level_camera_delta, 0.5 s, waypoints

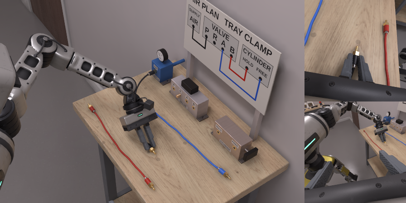R -137 746 435, -27 45 85, 95 -5 32, 110. L -10 1061 886, 37 74 -57, -84 0 -54, 14. Base. Camera 1079, 0 70 72, 100 0 0

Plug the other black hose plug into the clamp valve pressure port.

R500500500 L512449559500443500487 B500500500
